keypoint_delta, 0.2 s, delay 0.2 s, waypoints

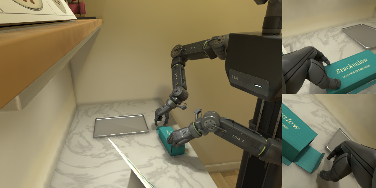R 99 558 934, -9 100 -3, -97 -10 -24, 21, tips 13 16 104, 12 62 105, 5 37 62, -8 34 55, -17 33 50. L 143 524 729, -15 86 49, 97 2 25, 30, tips 15 -9 105, 12 -66 105, 5 -37 62, -8 -33 56, -18 -33 50. Base. Camera 1408, -1 37 93, 100 2 0

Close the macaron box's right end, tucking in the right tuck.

R530517495440495486453479485t500500500i500500501m500500500r500500499l500500500 L504510502510501499502503498t492501500i500500500m500500500r500500500l500500499 B500500500
